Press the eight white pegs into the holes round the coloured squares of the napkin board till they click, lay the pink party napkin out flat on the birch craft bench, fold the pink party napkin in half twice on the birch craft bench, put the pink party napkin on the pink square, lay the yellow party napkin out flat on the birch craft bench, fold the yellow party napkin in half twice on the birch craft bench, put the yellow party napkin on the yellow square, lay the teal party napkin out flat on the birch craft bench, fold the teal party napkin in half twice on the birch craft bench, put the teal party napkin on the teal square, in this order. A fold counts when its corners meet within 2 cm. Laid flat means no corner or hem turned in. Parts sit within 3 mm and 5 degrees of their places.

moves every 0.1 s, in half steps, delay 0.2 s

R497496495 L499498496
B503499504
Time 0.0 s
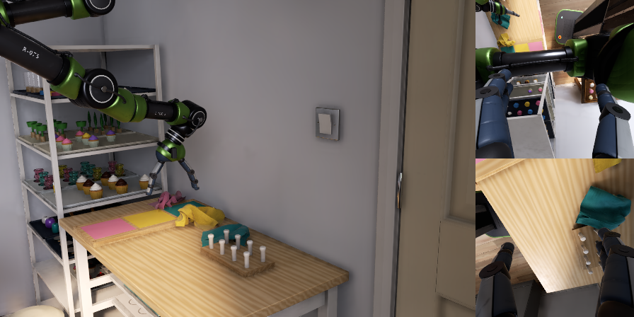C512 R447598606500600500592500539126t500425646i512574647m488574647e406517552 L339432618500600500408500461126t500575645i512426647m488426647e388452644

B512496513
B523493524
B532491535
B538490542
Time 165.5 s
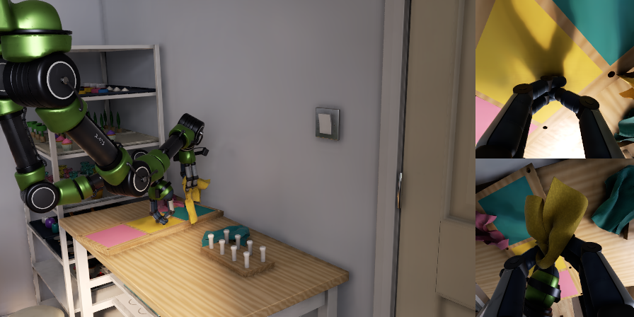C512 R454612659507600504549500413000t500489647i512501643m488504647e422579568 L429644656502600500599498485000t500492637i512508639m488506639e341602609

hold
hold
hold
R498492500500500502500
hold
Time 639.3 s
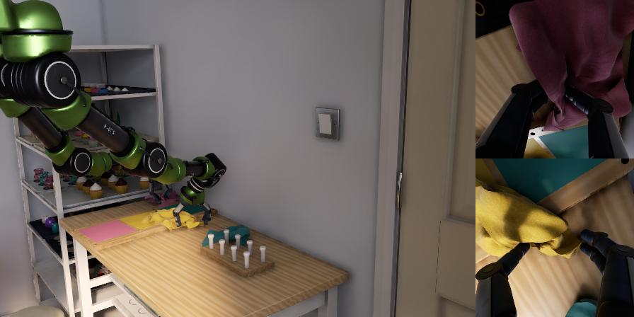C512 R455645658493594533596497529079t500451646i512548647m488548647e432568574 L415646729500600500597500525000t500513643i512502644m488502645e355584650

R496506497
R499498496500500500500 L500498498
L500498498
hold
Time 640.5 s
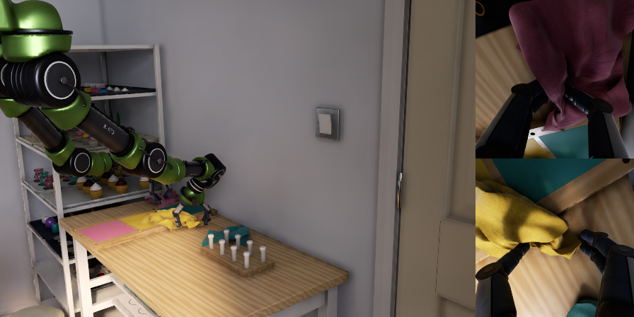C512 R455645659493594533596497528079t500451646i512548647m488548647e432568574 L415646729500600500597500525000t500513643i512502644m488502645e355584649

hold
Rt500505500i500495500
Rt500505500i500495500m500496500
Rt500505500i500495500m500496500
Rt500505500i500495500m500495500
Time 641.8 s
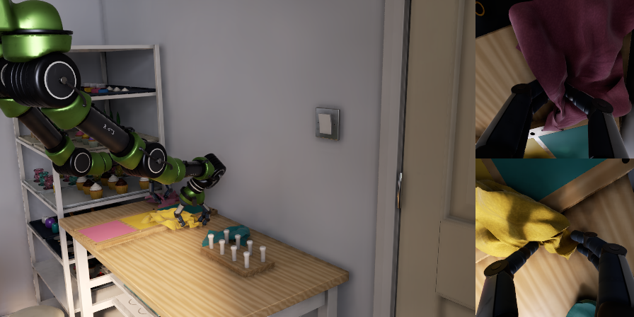C512 R455645659493594533596497528053t500467646i512532647m488542647e432568574 L415646729500600500597500525000t500513643i512502644m488502645e355584649

Rt500506500i500495500m500495500
Rt500506500i500495500
Rt500506500i500495500m500495500
Rt500506500i500495500m500495500
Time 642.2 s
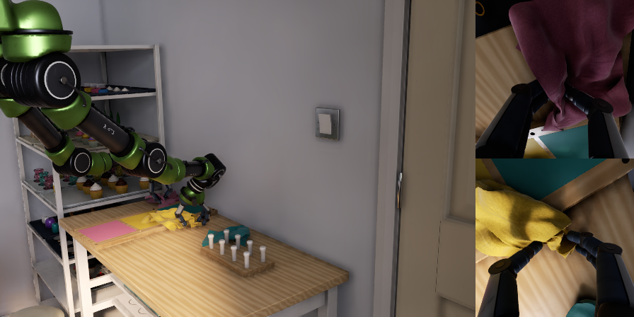C512 R455645659493594533596497528043t500473646i512526647m488540647e432568574 L415646729500600500597500525000t500513643i512502644m488502645e355584649

Rt500506500i500495500
Rt500506500i500495500m500501500
Rt500506500i500495500m500501500
Rt500506500i500495500
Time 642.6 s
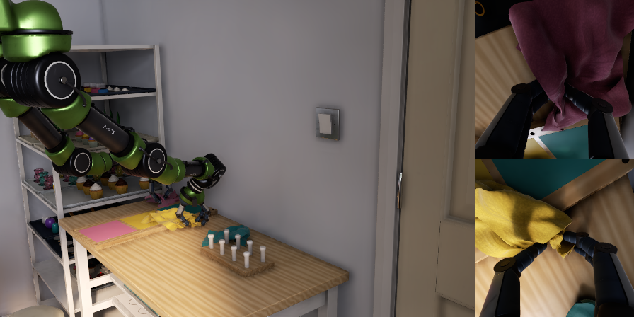C512 R455645659493594533596497528032t500480646i512521647m488538647e432568574 L415646729500600500597500525000t500513643i512502644m488502645e355584649

Rt500506500i500495500
Rt500506500i500495500
Rt500506500i500494500
Rt500506500i500494500
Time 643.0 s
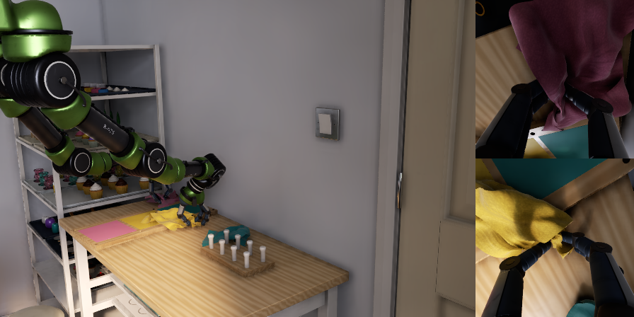C512 R455645659493594533596497528023t500487646i512515647m488539646e432568574 L415646729500600500597500525000t500513643i512502644m488502645e355584649

Rt500506499i500494499
Rt500506499i500494499
Rt500506499i500494499
Rt500505500
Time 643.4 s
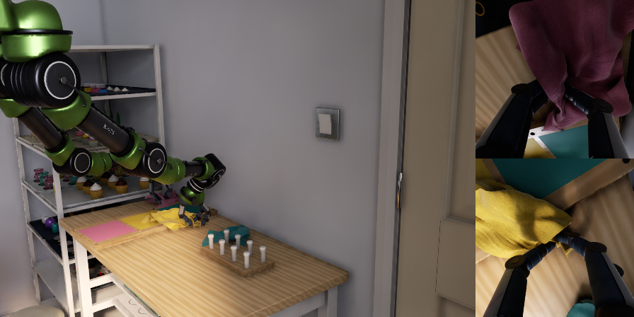C512 R455645659493594533596497528014t500493646i512510647m488539646e432568574 L415646729500600500597500525000t500513643i512502644m488502645e355584649

Ri500494499
Rt500501499i500493499
Rt500510495i500491496m500493499
Rt500522486i500481490m500482497
Rt500532477i500473484m500472493
Rt500530479m500478495
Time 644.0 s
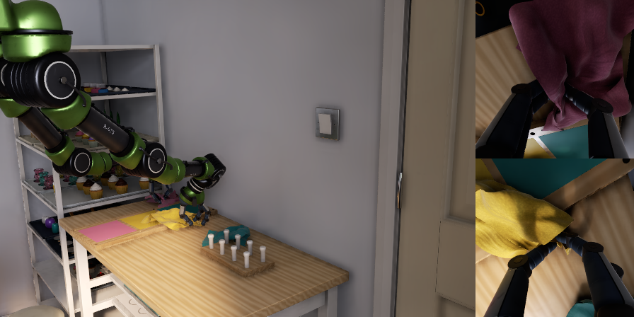C512 R455645659493594533596497528011t500495646i512508648m488538646e432568574 L415646729500600500597500525000t500513643i512502644m488502645e355584649

Rt500524485i500475488m500491498
Rt500520488i500478490m500498500
Rt500522487i500476489m500496500
Rt500523486i500475489m500495499
Rt500524485i500474488m500493499
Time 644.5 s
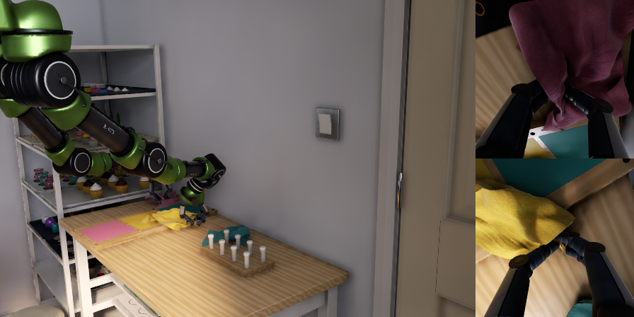C512 R455645658493594533596497528000t500499645i512510648m488522644e432568574 L415646729500600500597500525000t500513643i512502644m488502645e355584649

Rt500527482i500471486m500490497
Rt500529479i500468483m500487496
Rt500530477i500467482m500486495
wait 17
R499498494
R501498494
R502498492
R502500492
R502500492
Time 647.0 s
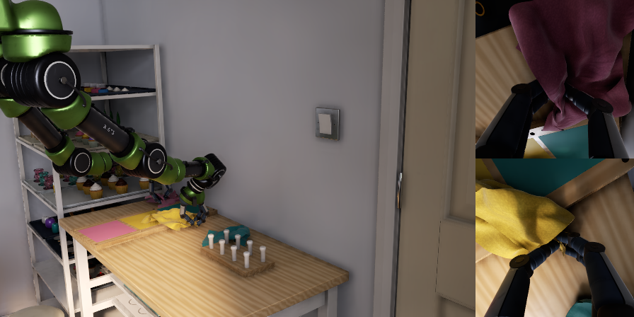C512 R456645658493594533596497528000t500499644i512510648m488521644e432568574 L415646729500600500597500525000t500513643i512502644m488502645e355584649

R502500492
hold
hold
hold
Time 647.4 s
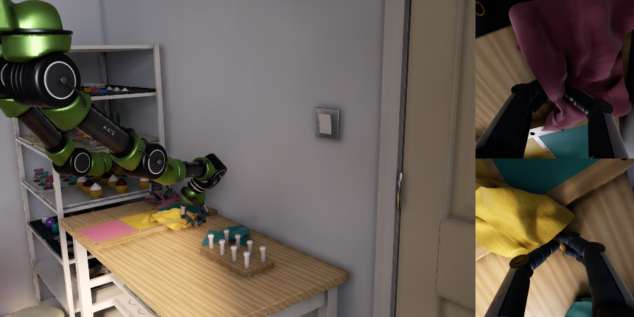C512 R456645658493594533596497528000t500499644i512510648m488521644e432569573 L415646729500600500597500525000t500513643i512502644m488502645e355584649

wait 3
R499500494
R502498492
R502498490
R502498490
R502500492
R502500492
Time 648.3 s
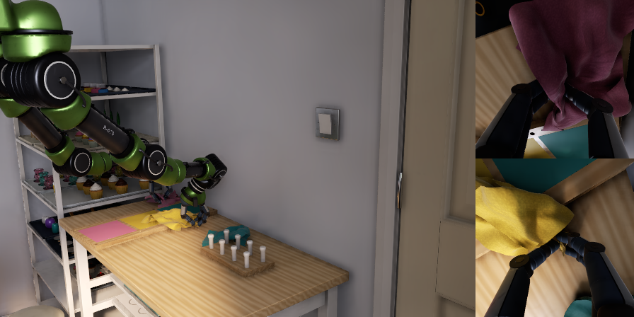C512 R456645657493594533596497528000t500499644i512510648m488521644e432569573 L415646729500600500597500525000t500513643i512502644m488502645e355584649

hold
hold
hold
hold
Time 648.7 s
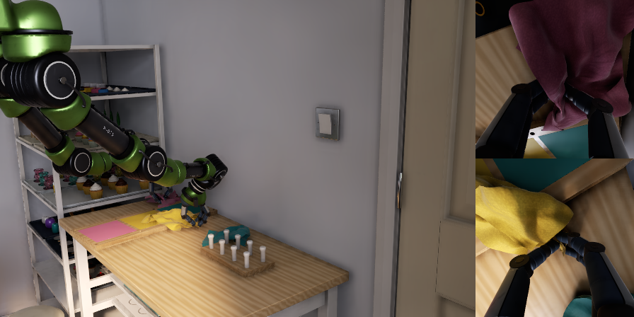C512 R457645656493594533596497528000t500499644i512511648m488521644e432570572 L415646729500600500597500525000t500513643i512502644m488502645e355584649

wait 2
R501498494
hold
R502500492
hold
R502500492
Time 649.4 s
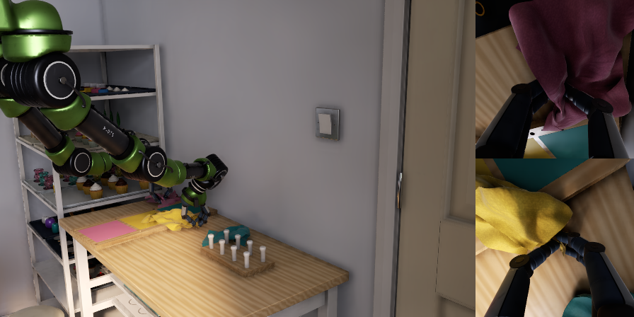C512 R457645656493594533596497528000t500499644i512510648m488521644e432570572 L415646729500600500597500525000t500513643i512502644m488502645e355584649

hold
R501500494
hold
hold
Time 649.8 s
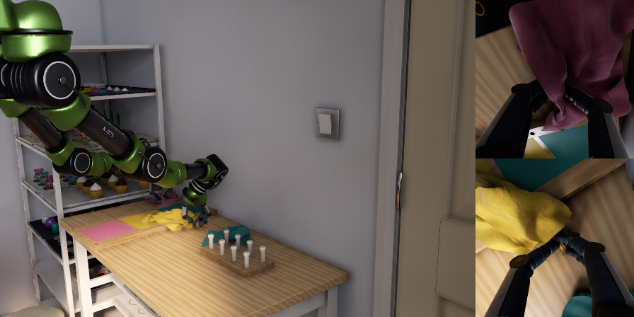C512 R457645655493594533596497528000t500499644i512510648m488521644e432571571 L415646729500600500597500525000t500513643i512502644m488502645e355584649

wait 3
R499500494
R500500492
R502500492
R502500492
R502500492
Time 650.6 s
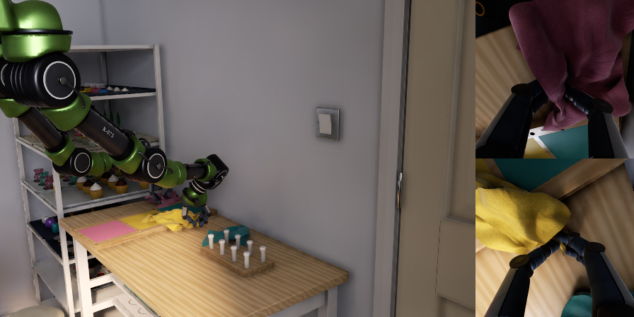C512 R458645655493594533596497528000t500499644i512511648m488521644e432571571 L415646729500600500597500525000t500513643i512502644m488502645e355584649

R500498490
hold
hold
hold
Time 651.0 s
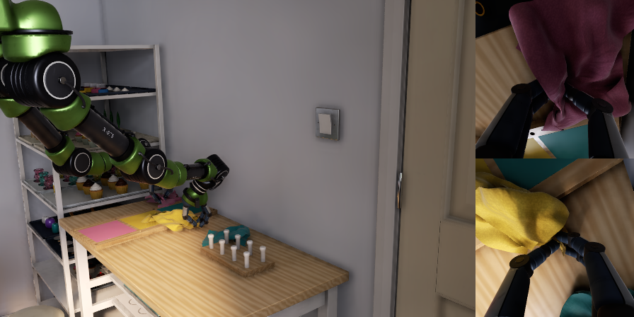C512 R458645654493594533596497528000t500499644i512511648m488521644e432572570 L415646729500600500597500525000t500513643i512502644m488502645e355584649

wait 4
R501500496
R503500495
R504500493
R504500491
R502500490
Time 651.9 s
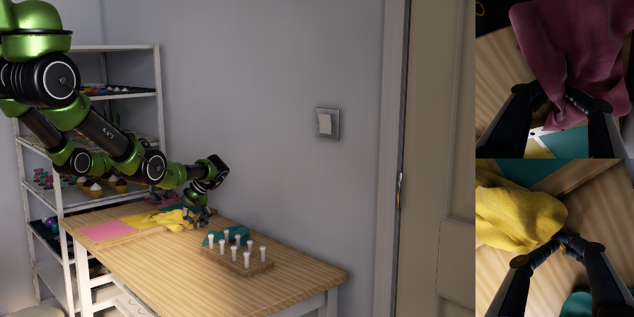C512 R458645654493594533596497529000t500499644i512510648m488521644e432572570 L415646729500600500597500525000t500513643i512502644m488502645e355584649

R502500490
hold
R502500492500502500500
hold
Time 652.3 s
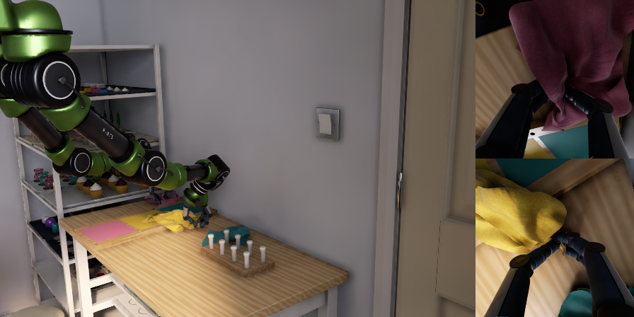C512 R459645653493594533596497529000t500499644i512510648m488521644e432572569 L415646729500600500597500525000t500513643i512502644m488502645e355584649

hold
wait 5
R502500492
R504500491
R504500489
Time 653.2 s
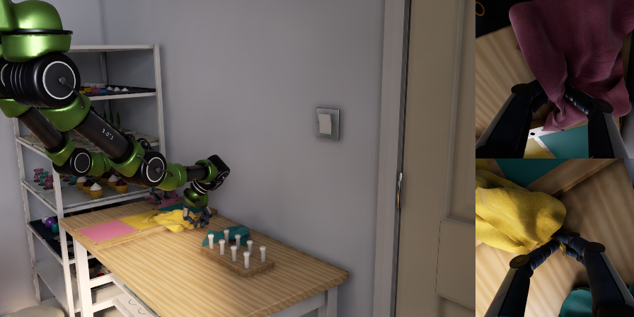C512 R459645653493594534596497528000t500499644i512510648m488521644e432573569 L415646729500600500597500525000t500513643i512502644m488502645e355584649

R504500489
R504500489
R504500489
hold
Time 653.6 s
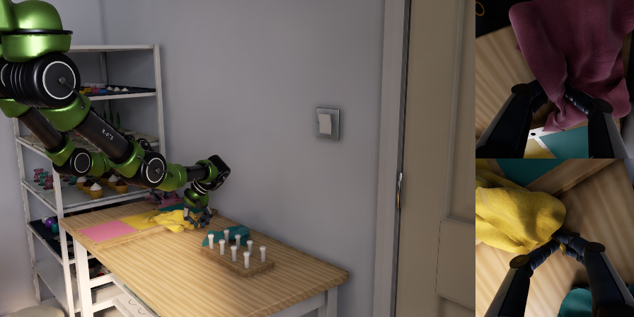C512 R459645652493594534596497528000t500499644i512510648m488520644e432573568 L415646729500600500597500525000t500513643i512502644m488502645e355584649

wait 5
R502500490
hold
R504502489
R504502489
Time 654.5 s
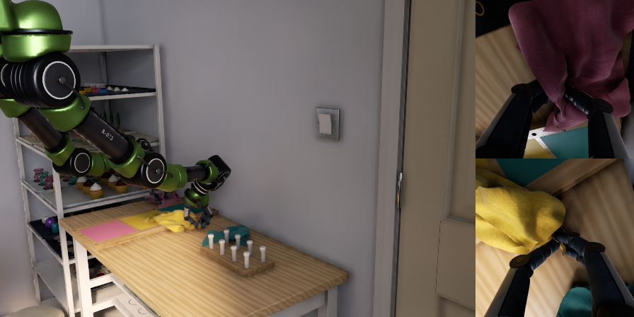C512 R460645652493594534596497528000t500499644i512510648m488520644e432574568 L415646729500600500597500525000t500513643i512502644m488502645e355584649

R507502487
hold
R504500489
hold
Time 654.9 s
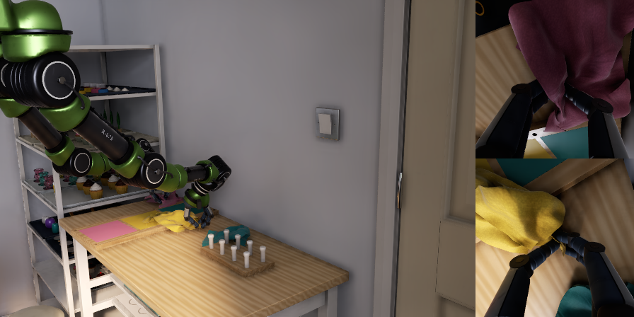C512 R460645652493594534596497528000t500499644i512510648m488520644e432574568 L415646729500600500597500525000t500513643i512502644m488502645e355584649

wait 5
R502502490
R504502489
R505502487
R505502487
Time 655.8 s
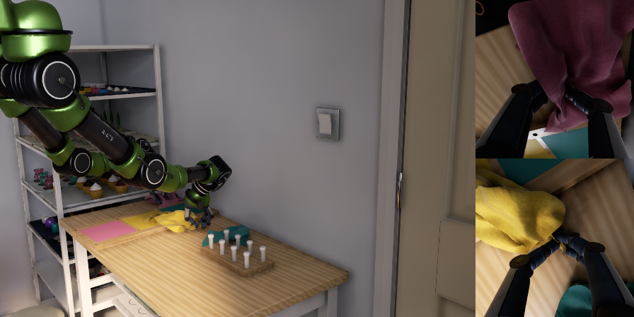C512 R460645651493594534596497528000t500499644i512510648m488520644e432574567 L415646729500600500597500525000t500513643i512502644m488502645e355584649

R505502487
R507502485
hold
hold
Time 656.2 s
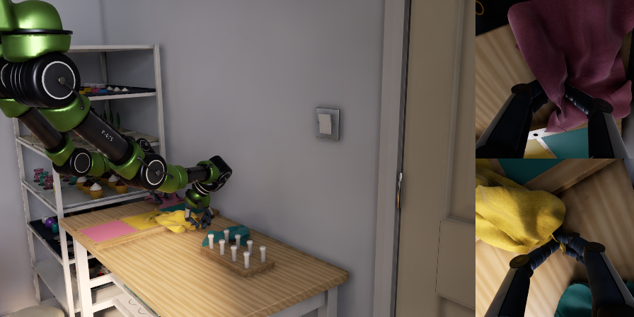C512 R461645651493594534596497528000t500499644i512510648m488520644e432574567 L415646729500600500597500525000t500513643i512502644m488502645e355584649

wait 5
R504502489
R507502487
R507502485
R507502483
R507502483
